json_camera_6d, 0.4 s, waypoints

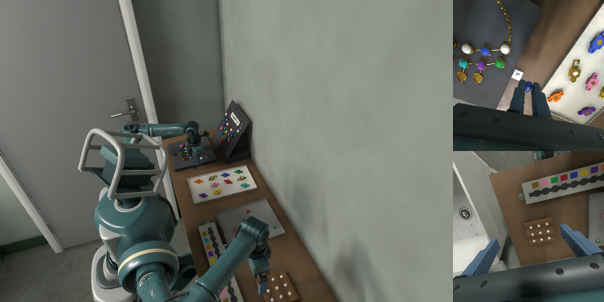R 85 371 948, 5 78 63, -31 -59 75, 110. L -154 56 1626, 6 78 62, 52 51 -68, 13. Base. Camera 1124, -5 -78 -63
{"right": {"position": [0.085, 0.371, 0.948], "rotation": [-0.950, 0.228, -0.212, -0.308, -0.588, 0.748], "gripper": 0.110}, "left": {"position": [-0.154, 0.056, 1.626], "rotation": [0.850, -0.365, 0.380, 0.523, 0.507, -0.685], "gripper": 0.013}, "base": [0.000, 0.000, 0.000]}

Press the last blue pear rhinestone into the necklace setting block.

{"right": {"position": [0.084, 0.371, 0.948], "rotation": [-0.950, 0.229, -0.211, -0.308, -0.588, 0.748], "gripper": 0.110}, "left": {"position": [-0.218, 0.013, 1.686], "rotation": [0.929, -0.266, 0.258, 0.367, 0.571, -0.734], "gripper": 0.000}, "base": [0.000, 0.000, 0.000]}
